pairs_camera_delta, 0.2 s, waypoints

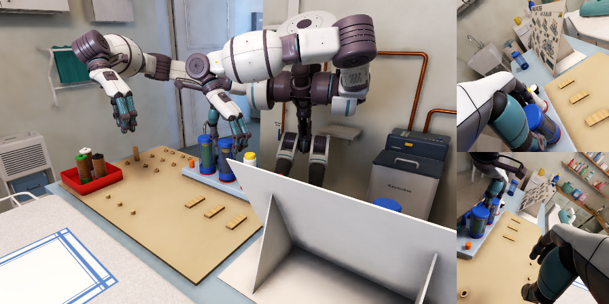R -324 -88 877, 2 92 38, 63 28 -72, 55, tips 21 21 153, 30 96 155, 6 95 155. L -7 -24 885, 1 93 38, -77 -24 60, 64, tips 22 -16 153, 30 -100 155, 5 -100 155. Base. Camera 479, -2 -92 -38

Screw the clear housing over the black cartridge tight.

R: position x=+0 y=+0 z=-1 grip=+1 thumb thumb_x=+0 thumb_y=-1 thumb_z=+0 middle middle_x=+0 middle_y=+0 middle_z=+0 | L: position x=+0 y=+0 z=+0 rotation rx=+0.1 ry=-15.1 rz=-7.3 grip=+1 thumb thumb_x=+0 thumb_y=+0 thumb_z=+0 index index_x=+0 index_y=+0 index_z=+0 middle middle_x=+0 middle_y=-1 middle_z=+0 | base forward=+0 left=+0 turn_left=+0.0
